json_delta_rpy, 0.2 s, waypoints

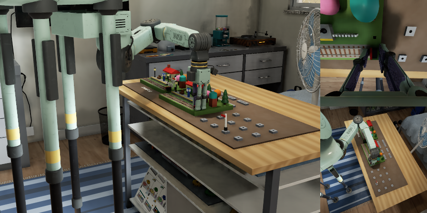R 467 -213 48, 0 0 -100, -29 -96 0, 25. Base. Camera -673 -1133 478, 68 67 -29, 70 -71 0

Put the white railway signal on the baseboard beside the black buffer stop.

{"arm": {"position": {"x": 1.3, "y": 0.6, "z": 11.0}}, "base": {"forward": 0.0, "left": 0.2, "turn_left": 0.0}}
